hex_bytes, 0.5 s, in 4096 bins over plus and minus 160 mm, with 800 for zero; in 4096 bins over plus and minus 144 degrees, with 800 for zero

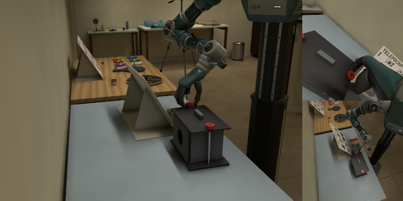R 142 410 1116, -1 100 0, -96 -1 -27, 36, tips 15 22 124, 24 73 125, 6 73 125, -10 41 63, -22 39 57. Base. Camera 575, -1 33 94, 100 2 0

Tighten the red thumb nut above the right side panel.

8108158007F88004DE9FA8008008008008008008007F47FC80180180C8027F9810800800800
